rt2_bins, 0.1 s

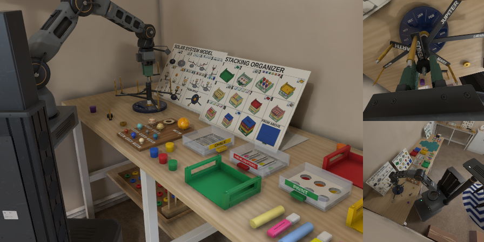R 454 -359 934, 0 0 -100, -91 -42 0, 25. Base. Camera -1048 -607 1285, 93 6 -37, 5 -100 -2

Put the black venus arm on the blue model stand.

0 128 128 127 128 128 128 255 128 128 128
